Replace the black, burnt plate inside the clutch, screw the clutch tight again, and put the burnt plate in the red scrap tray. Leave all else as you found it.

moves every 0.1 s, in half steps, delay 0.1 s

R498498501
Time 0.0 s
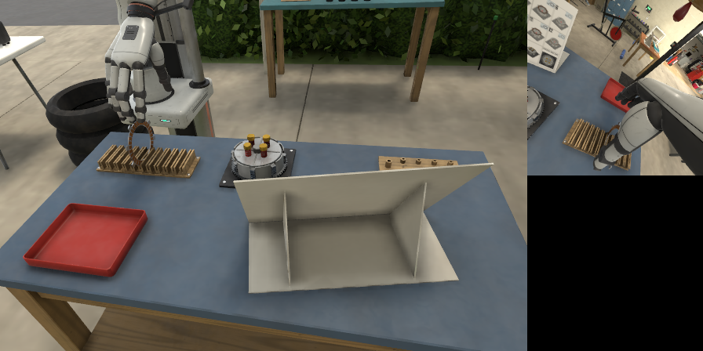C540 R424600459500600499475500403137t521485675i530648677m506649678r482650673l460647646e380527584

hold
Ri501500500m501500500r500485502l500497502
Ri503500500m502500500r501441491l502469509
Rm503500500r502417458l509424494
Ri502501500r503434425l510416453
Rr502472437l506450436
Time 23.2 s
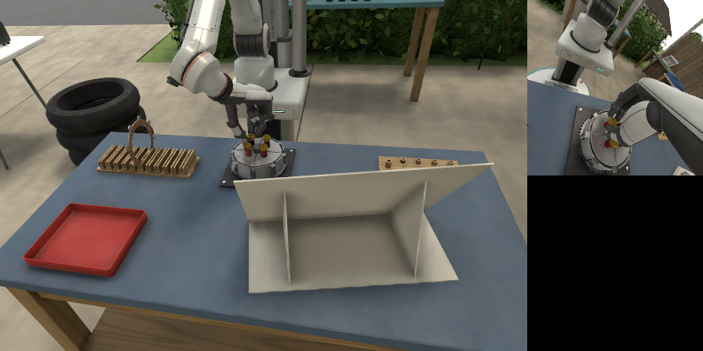C540 R483630458510600500560494580020t522546677i533587678m509587678r486557594l469555585e477531523

hold
hold
R501498502t500503500i500497500m500498500
Rt500503499i501500500m500499500
R501500502t500508498i500498499m500497499r500500497l501501497
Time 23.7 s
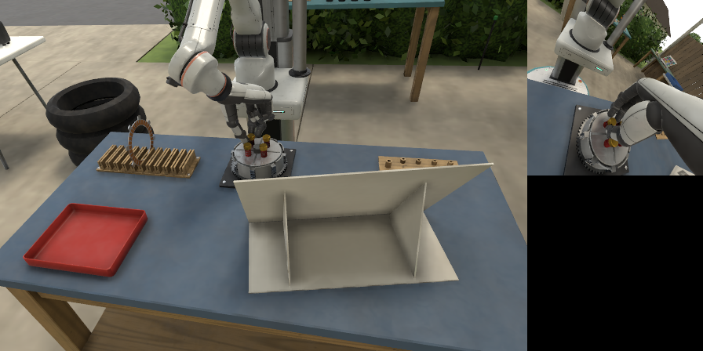C540 R483630458511599500560494580017t522547677i533586678m509586678r486557594l469555585e476531523

Rt499500500i500496500m500496500r500500501l501500500
Rt500498501i500497501r500500501
R501498502500494500500i500500501m500501501
R500498500498456499500t500506498i500501499m500500499r500500499l500500499
R501500498498416499500t501511497i499498498m500497498r500500496l500501497
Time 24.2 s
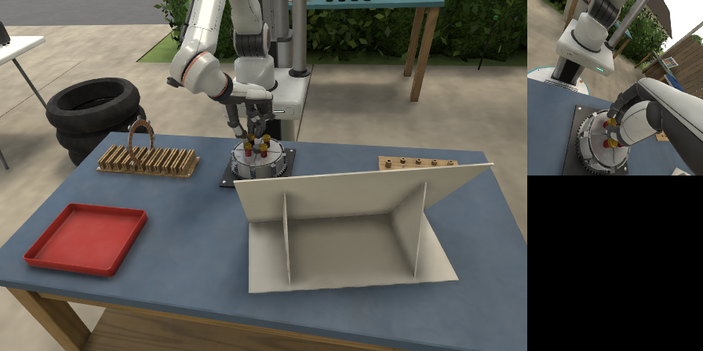C540 R483630458511599500555494583016t522547677i534584678m509584678r486557594l470555585e477531523

R502500499499398502500t501514496i499496498m500494497r500500496l501501496
R504500499501392502500t500511497i499495499r500500496l501501496
R504498501501392502500r500500496l501501496
R503498503501392504500t499511497r500501496l501501497
R503500503499394504500r500501496l500501497
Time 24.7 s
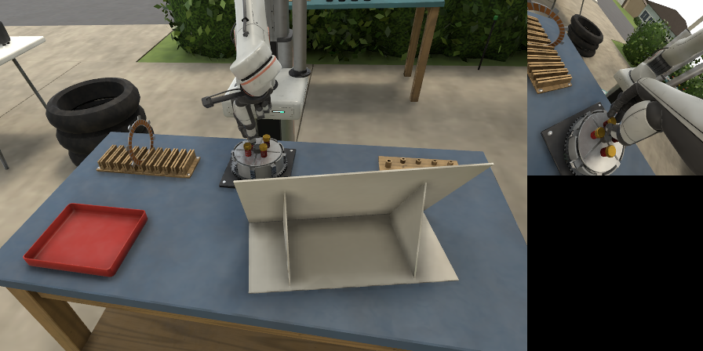C540 R484630457508599508463496593012t523550676i533583677m509583677r486557587l470557578e488533519

R503498505499392502500r500501496l500501497
R501498504499394502500
R501500504499394502500r500501496l500501497
R500498506499392502500
R498498506498394501500
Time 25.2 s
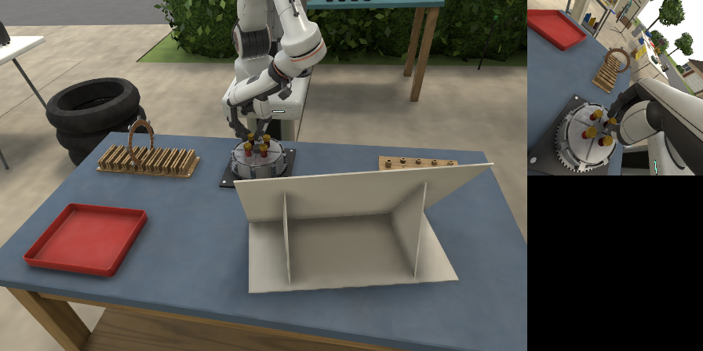C540 R485630458497600510402496519011t522550676i533583677m509582677r486558581l469559574e495523537

R498500508498392499500r499502499l500501499
R498500508498396499500
R496500507498406499500
R496500507499408498500
R496500505497422497500
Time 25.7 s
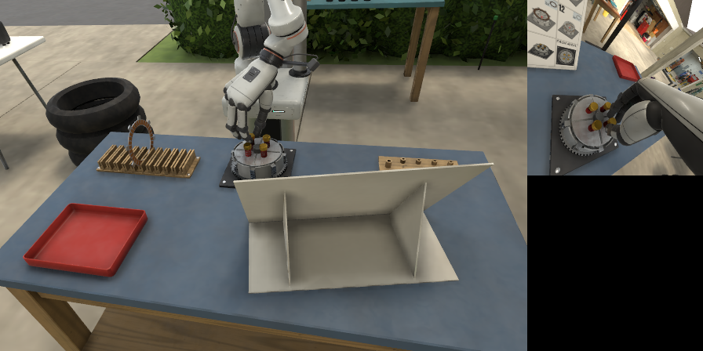C540 R485630458491600503428496431011t523550676i533583677m509582677r486560580l469560572e487516566

R496500505497440497500
R496500505499454498500
R497502503499458498500
R497502503499458498500
R497500503499462498500
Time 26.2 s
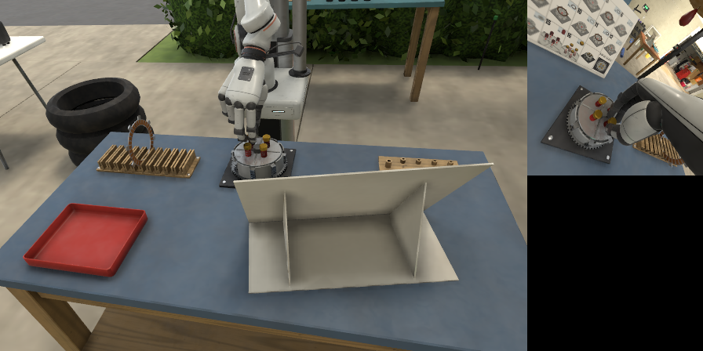C540 R484630459492600498472496404011t522551676i533583678m509583677r486560580l469560572e484516581

R497500503498470499500
R497502503498476499500
R498502501499480498500
R498500501501480498500t498510496i499495498r500501499
R498500501501480498500
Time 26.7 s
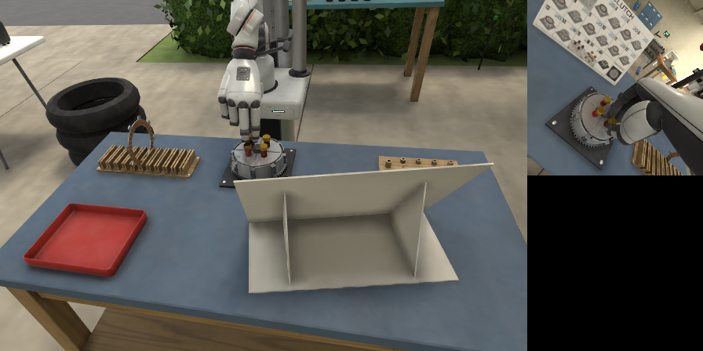C540 R484630459492600495497495400011t522551676i533584678m509583677r486560580l469560572e485516585

R498500501501480498500
R498500501501480498500
R498500501501480498500
R498500501499478498500
R498500501501476498500
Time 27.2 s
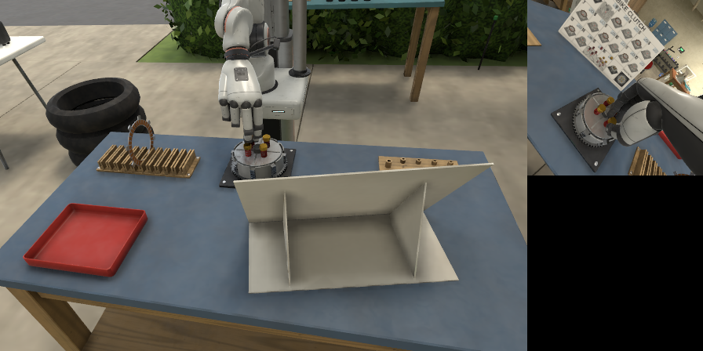C540 R484630459493600494517495402011t522551676i533584677m509583677r486561579l469560572e486516583

R498500501501472498500
R498500499501468498500
R498500499501466498500t498510497m500496499
R498498499501466498500
R498498499501466498500
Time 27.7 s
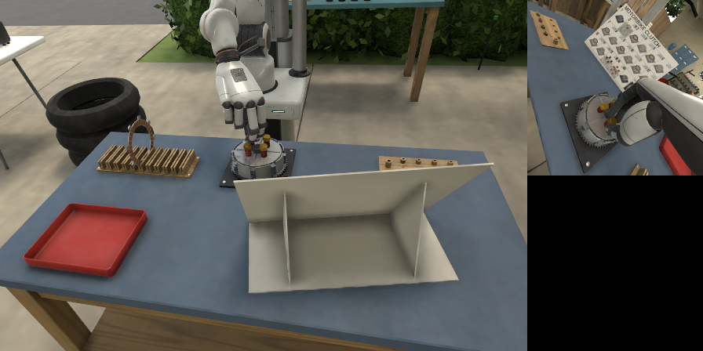C540 R483630459495600492544495410011t522551676i533583677m509583677r486561579l469560572e486516579

R498498499501462498500
R498498499501444498500
R498498499501428498500
R497498497502416499500
R497498497503404497500
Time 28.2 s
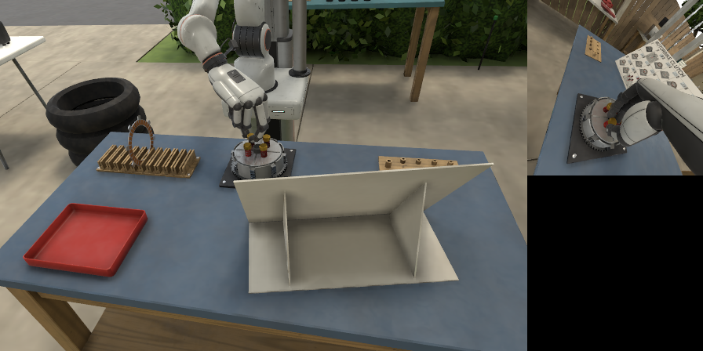C540 R483630458499600490583495444012t521550676i533583677m509583677r486561579l469560572e483516566

R497498497505396497500
R499498498504394499500
R499498496504418499500
R501498498504460499500
hold
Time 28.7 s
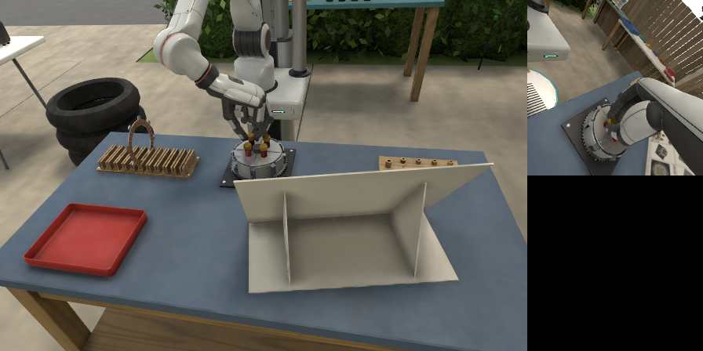C540 R483630458506600493597496525012t522550676i533583677m509582677r486561579l469560572e475522539

hold
R500498500
R499498502t498508498i500497499m500497499
Rt499503500i500499500m500499500
Rt500499500i500501500m500501500
Rt500499500i500502500
Rt500499500m500502500
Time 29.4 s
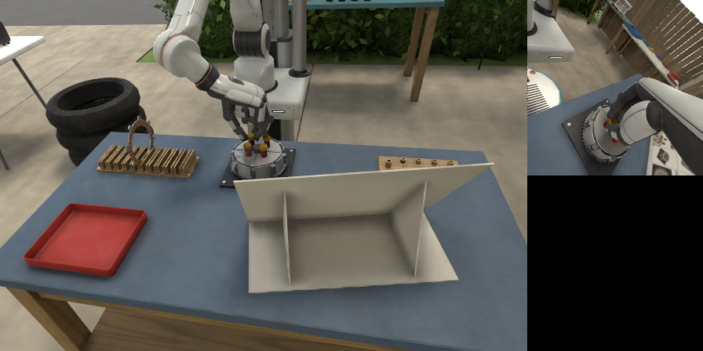C540 R483630458506600494596496526014t522548676i534584677m509583677r486561579l469560572e475523537

hold
R499498502500508500500t500500499
R501490504502544501500
R503482505500584500500
R502482507499604502500
R502486507498604501500i500499500
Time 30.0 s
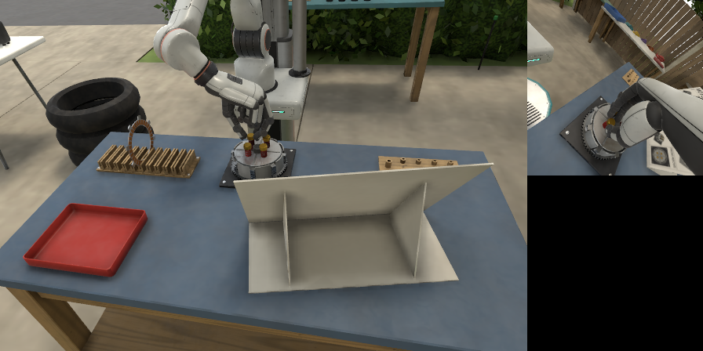C540 R483629458504600494600496494016t522547676i534585677m509585677r486561579l469560572e476520546

R503492505496594501500t500499501i500501500m500502500r500500504l501497503
R503496505496584501500r500499506l500498504
R501498502497572503500i500502501r500495507l501497508
R501496502497556503500t500499500r500498507l500499505
R501496502498542501500r500501505
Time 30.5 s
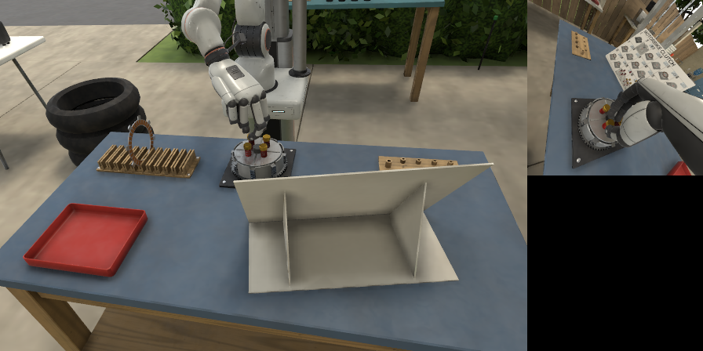C540 R483627458498600494557497418019t522547676i534586678m509587678r486557587l469556579e486515575

R501498502498534501500r500501505l501500502
R501500502497534503500l501500502
R501500502497534503500l501500502
R502498501499532502500r500499501l500500502
R500498500499528502500r500499501l500500502
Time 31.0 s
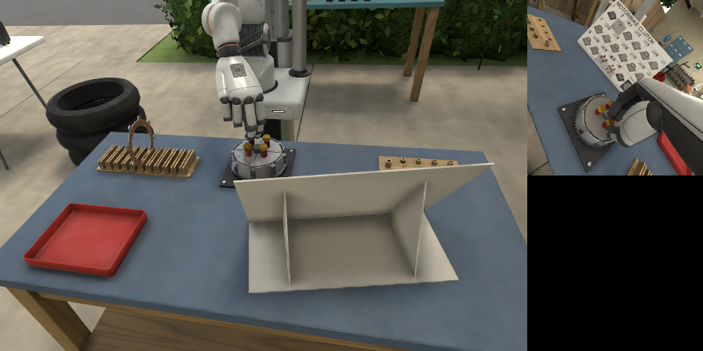C540 R484627459496600494530496405020t522546676i534587678m509587678r486558593l470556582e487516583

R500500500499526502500l500499502
R500498500499524502500l501499501
R500498500499524502500
R500500500500524500500
R500500500500524500500
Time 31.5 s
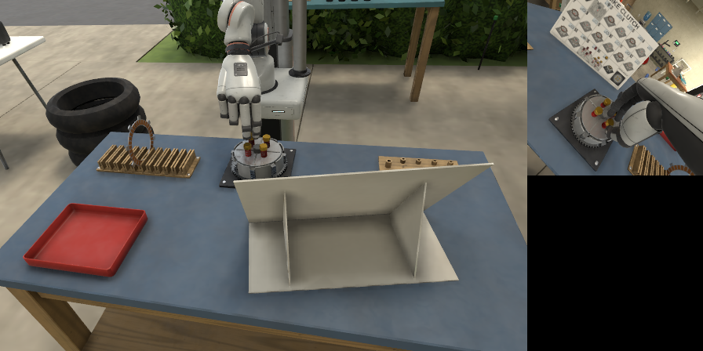C540 R484627459494600496505496400020t522546676i534587678m509587678r486557594l470555584e486516586

R500498500499524502500
R500498500499524502500
R500500500499528502500
R500500500500534500500
R500498500500540500500
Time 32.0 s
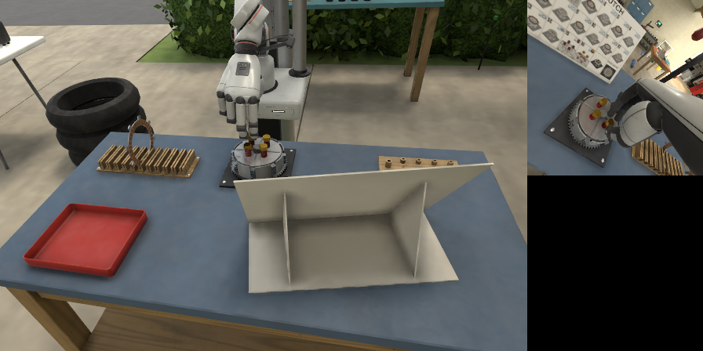C540 R484627459493600497481496402020t522546676i534587678m509587678r486557594l470555584e484516586

R499498498499542502500
R499500498499542502500
R500500500501550502500
R501500498501568502500
R501500496502586501500
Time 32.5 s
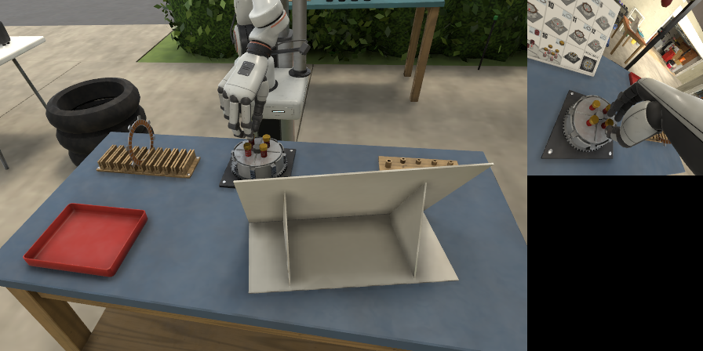C540 R484627459493600499444495417020t522546676i534587678m509587678r486557594l470555584e484516579

R499502496502594501500
R499502498502600501500
R498502499504604501500
R498502499504604499500
R498504499504608499500
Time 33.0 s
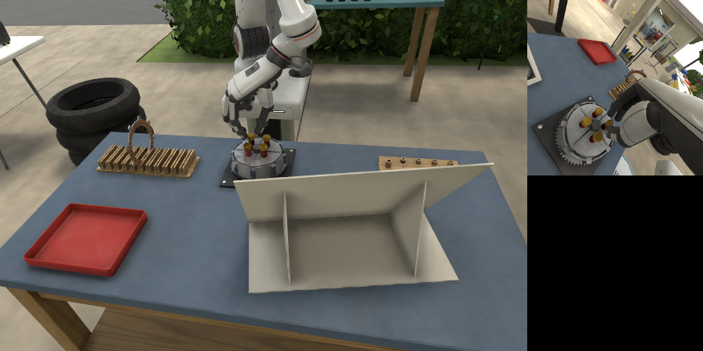C540 R484626458495600504401496491020t522546676i534587678m509587678r486557594l470555584e492518552

R498504499504608499500
R498502501502606499500
R496502501503606497500
R495502503501606496500
R495502503501608496500
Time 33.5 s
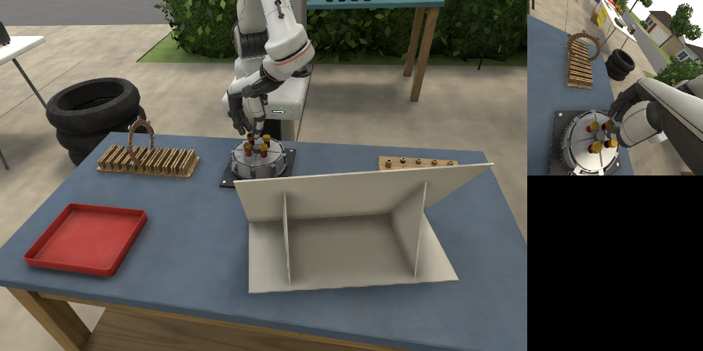C540 R484627457501600506439496579020t522546676i534587678m509587678r486557594l470555584e492528526

R496502505501606496500
R496506505499608496500
R498512506499608496500
R498514506497602495500
R499508504497566495500
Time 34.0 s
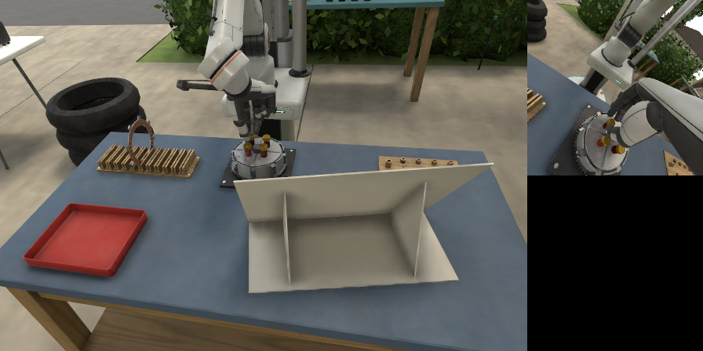C540 R483629458505600502534496594020t522546676i534587678m509587678r486557594l470555584e481532520

R499500502497526495500
R502498501497504495500
hold
Rt500501500i500497500m500499500
Ri500499500
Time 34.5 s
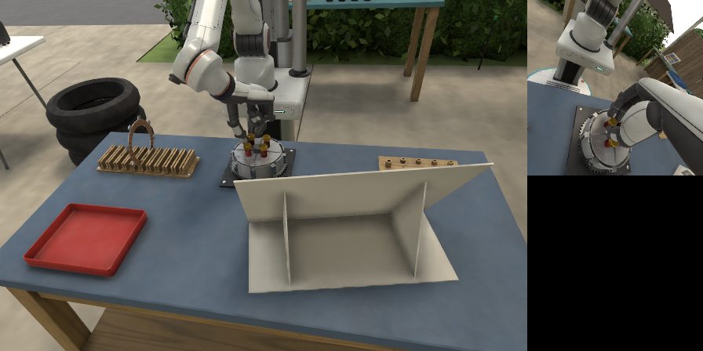C540 R483630458507600500560496580020t522546676i534587678m509587678r486557594l470555584e477530523

R502498501t500506499i499497499m500498499r500500498l500501498
Rt500503500i500495500m500497500r499500500l500501500
Rt499500500i500498500m500496500r500500501l500500501
Rt499498501i500501500m500497501r500500501
R499498502500496500500m500496500
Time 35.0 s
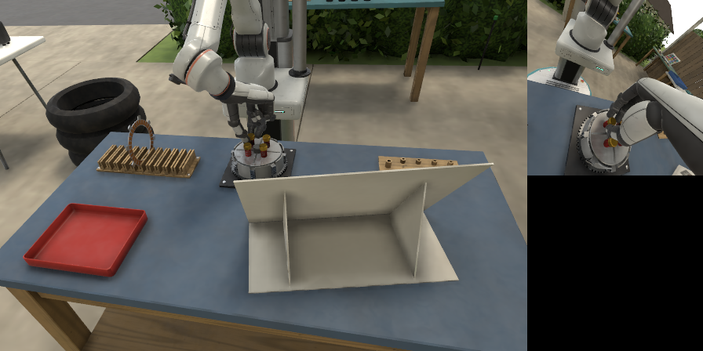C540 R484630457508600500560496580014t522548676i534583679m509583677r486557594l470556584e477530523

R499500502500460500500t500504499i499495499m500499499r500500499l500500499
R500500500498418499500t501510497i499492498m500498498r500500496l501500496
R502500501499396502500t501514496i499491498m500496497r500500496l501501496
R502498501499392502500m500495498r500500496l501501496
R502498501501394502500r500500496l501501496
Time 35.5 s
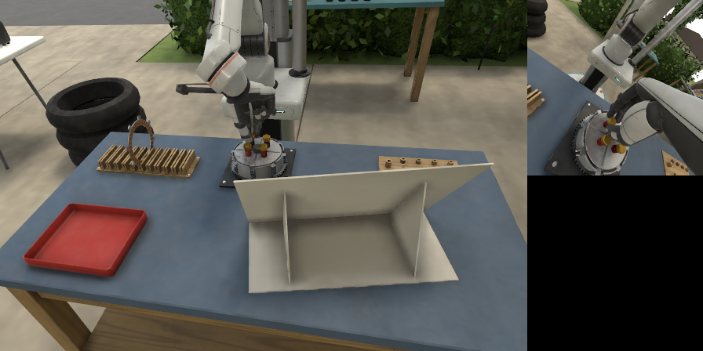C540 R484630457508600502514497599012t521549676i534582678m509582677r486557591l470556581e483532520

R502500501501392504500r500500496
R501500502499394504500r500501496l500501497
R501498502499392502500i498492497r500501496l500501497
R501498502499392502500
R501498504498392501500r499501496l500501497
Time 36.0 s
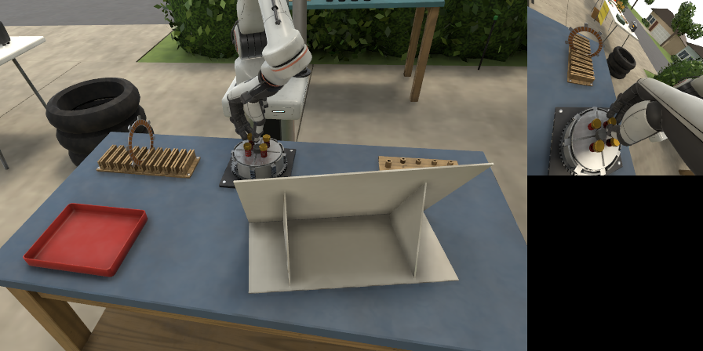C540 R484630458503600506424498565011t521550676i534582678m509581677r486557584l470558576e493527529

R499498504498394501500
R499498504498394501500
R498500506498396501500r500502499l500501499
R498500506498398499500
R498500506498400499500
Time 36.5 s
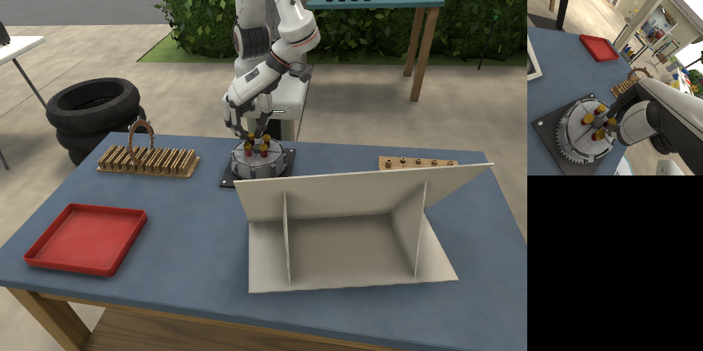C540 R484630458496600504404497472011t521549676i534581678m509581677r486559580l469559573e490517556

R496500505497406497500t502513496r499502499
R496500505497420497500
R497500503498444499500
R499500504498460499500
R499500504499464498500
